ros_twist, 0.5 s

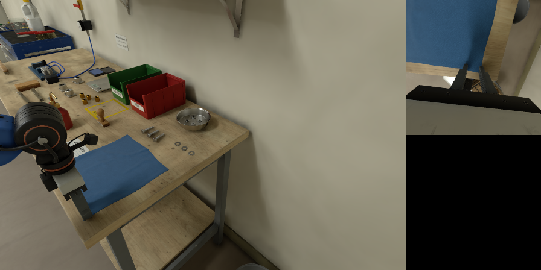R 431 -312 13, 1 0 -100, -73 -68 0, 35. Camera 53 -641 544, 81 0 -59, 0 -100 0

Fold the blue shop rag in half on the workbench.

twist: {linear: {x: 0.015, y: 0.014, z: 0.000}, angular: {x: 0.00, y: 0.00, z: 0.00}}
gripper: {position: 0.015}
